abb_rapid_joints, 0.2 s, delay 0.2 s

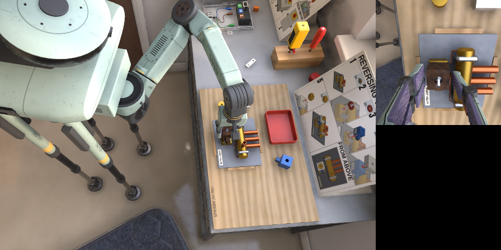R joints -66 111 69 124 60 94 13, 580 -14 81, 0 0 -100, 97 25 0, 46. Torso joints 559. Base. Camera 510 -438 1053, -7 39 -92, 98 17 0
MoveAbsJ [-66.5,111.5,68.7,123.9,60.5,94.4,13.1], vmax, fine, tool0;
g_MoveTo 46.4;
Set_torso [559.3];
Set_base [0.0,0.0,0.0];

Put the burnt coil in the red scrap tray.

g_MoveTo 29.2;
Set_base [-0.1,0.1,0.0];
